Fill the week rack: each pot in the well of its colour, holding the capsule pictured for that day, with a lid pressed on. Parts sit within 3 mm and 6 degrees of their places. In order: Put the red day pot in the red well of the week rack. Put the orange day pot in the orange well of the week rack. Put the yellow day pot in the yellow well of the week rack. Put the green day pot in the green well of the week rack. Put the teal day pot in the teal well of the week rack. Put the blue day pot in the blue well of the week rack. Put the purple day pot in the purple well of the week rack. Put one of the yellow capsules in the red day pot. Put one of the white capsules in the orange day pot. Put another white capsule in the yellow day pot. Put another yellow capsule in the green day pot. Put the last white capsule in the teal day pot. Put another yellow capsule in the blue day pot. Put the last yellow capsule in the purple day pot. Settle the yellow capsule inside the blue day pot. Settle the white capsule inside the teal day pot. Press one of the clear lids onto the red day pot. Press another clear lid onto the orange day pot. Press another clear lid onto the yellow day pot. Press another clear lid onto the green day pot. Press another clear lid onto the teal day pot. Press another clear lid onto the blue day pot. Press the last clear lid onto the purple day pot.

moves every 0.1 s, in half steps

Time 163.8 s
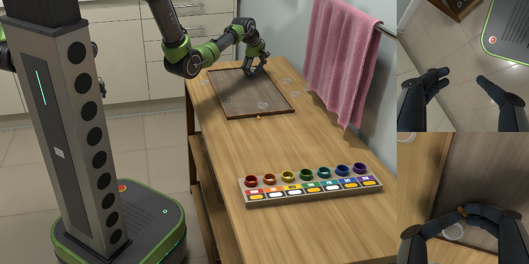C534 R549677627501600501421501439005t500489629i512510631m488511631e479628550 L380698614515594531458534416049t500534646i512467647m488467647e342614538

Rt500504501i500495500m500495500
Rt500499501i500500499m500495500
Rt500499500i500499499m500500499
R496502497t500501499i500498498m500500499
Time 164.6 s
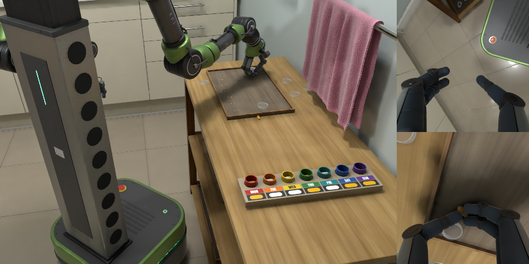C534 R549677626501600500421501439001t500490629i512509631m488507630e479628550 L380698614515594531458534416049t500534646i512467647m488467647e342614538

R499466494500504500500
R502460478500510500500i500498499
R504456460500516500500
R507460432500526502500
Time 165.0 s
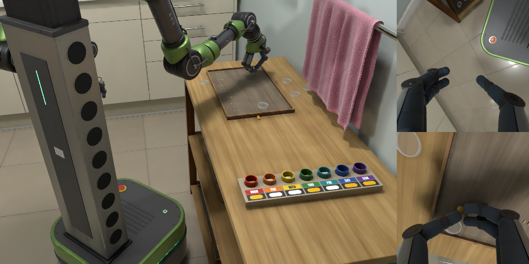C534 R550671623501600500418501443001t500490629i512509631m488507630e479628549 L380698614515594531458534416049t500534646i512467647m488467647e342614538

R511466411500534500500
R514476389500542500500
R514484377500548500500
R513488368498552500500
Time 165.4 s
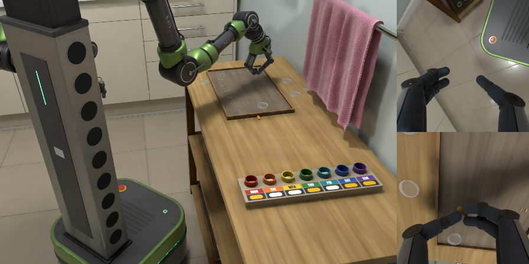C534 R552667607500600501408501462001t500490629i512509631m488507630e475630543 L380698614515594531458534416049t500534646i512467647m488467647e342614538

R514490366498554500500
R514492366498554500500
R513496368498554500500
R511496370498554500500
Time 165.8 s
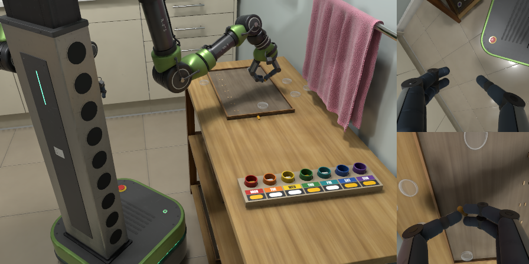C534 R554666587500600500401501489001t500490629i512509631m488507630e470632535 L380698614515594531458534416049t500534646i512467647m488467647e342614538

R510496374498554500500
R510496378500554500500
R511498380500554500500
R511500382498554500500
